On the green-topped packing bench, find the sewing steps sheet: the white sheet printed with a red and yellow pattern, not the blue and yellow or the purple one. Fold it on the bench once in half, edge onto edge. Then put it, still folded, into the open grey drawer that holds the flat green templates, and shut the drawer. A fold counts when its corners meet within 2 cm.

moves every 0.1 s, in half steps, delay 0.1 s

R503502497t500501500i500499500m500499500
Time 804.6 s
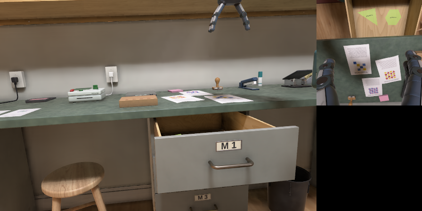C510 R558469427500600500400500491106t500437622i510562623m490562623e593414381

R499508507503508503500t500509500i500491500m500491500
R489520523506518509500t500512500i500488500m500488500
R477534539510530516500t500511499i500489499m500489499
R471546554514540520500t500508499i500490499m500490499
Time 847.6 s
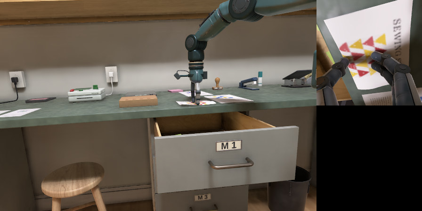C510 R533535452499600500503500600035t500460623i510510623m490509623e566459409

R503502497503500500500
R503504497508500500500
R501504496511500500500
R501504496511500500500
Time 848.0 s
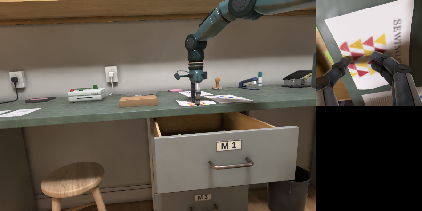C510 R533535452499600503503498600035t500460623i510509623m490509623e566457408

R501506496510500499500
R503508497508500500500
R503508497506500500500
Rt500499500
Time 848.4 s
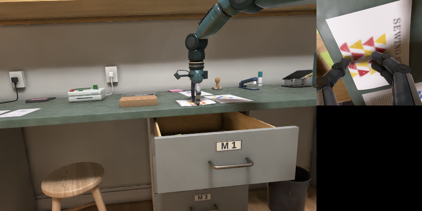C510 R533534452499600509503491600035t500461622i510510623m490509623e566453406

Rt500498500
hold
Rt500497501
R501510499504500499500t500496502
R501512499507500499500
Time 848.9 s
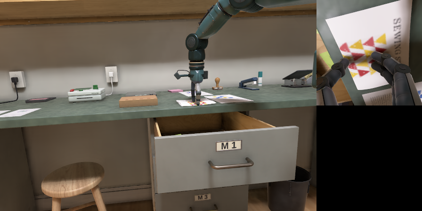C510 R533534452499600509503491599035t500460622i510510623m490509623e565452406

R503516497510500499500
R503520497511500500500t500496501
R503522497510500499500t500496500
R501526499508500497500
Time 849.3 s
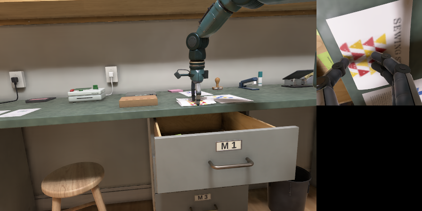C510 R533533451499599514504486599034t500461623i510510623m490509623e565450405

R501526501507500499500t500494499
Rt500493500
hold
Rt500492501
Rt500493502
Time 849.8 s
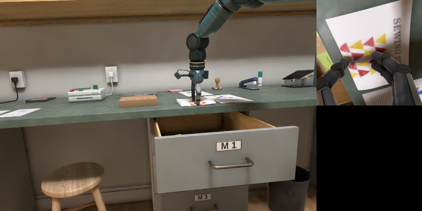C510 R533534451499599515504485599035t500460621i510510623m490509623e565450404

Rt500493503
hold
Rt500493503
hold
Rt500493501
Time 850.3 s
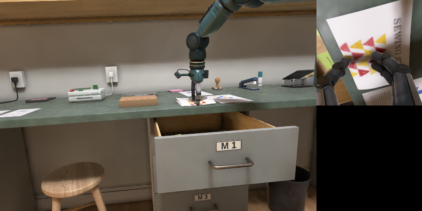C510 R533533451499599515503485599034t500461624i510510623m490509623e565450404

Rt500493499
Rt500493497
R500502503500500500500t500495497
Rt500495498
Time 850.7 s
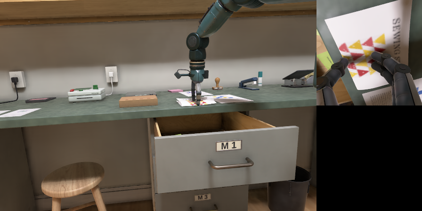C510 R533533451499599513503487599039t500457622i510510623m490509623e565450405

Rt500498498
hold
hold
hold
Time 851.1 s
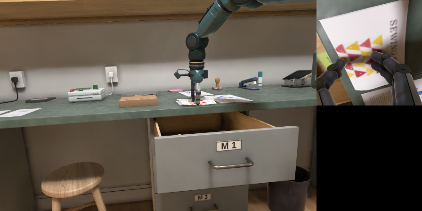C510 R533533452499599514503486599040t500455620i510510623m490509623e565450404

R503504500493500504500
R503506500484500507500
R504506501477498511500
R504504501472498517500
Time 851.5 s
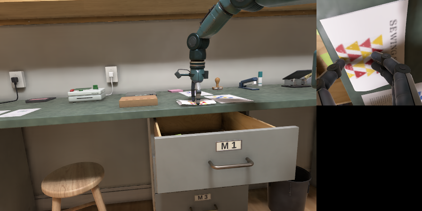C510 R533534452496600506504494600041t500455620i510510623m490509623e567452406

R506500503470496521500
R507498501473496524500
R506498500479496521500
R500500497507500493500
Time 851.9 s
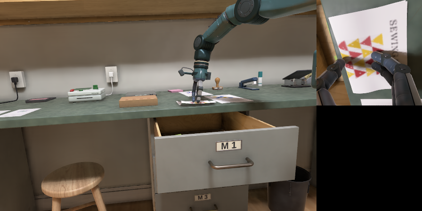C510 R534534453480597485500515599041t500455620i510510623m490509623e573460413

hold
R499500493
hold
hold
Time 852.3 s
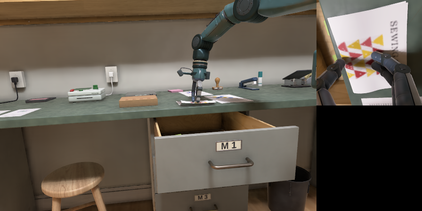C510 R533534452485598490501510599041t500455620i510510623m490509623e572459412

hold
R503502497496500504500
R503500497493500507500
R504500499490498510500
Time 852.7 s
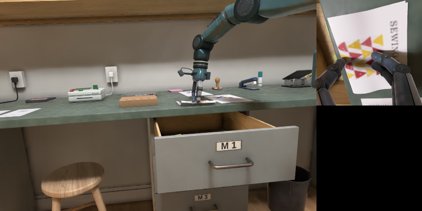C510 R534534452483598488501512599041t500455620i510510623m490509623e572460413

R506502500487498513500
R504502501489500511500
R503502500491500508500
hold
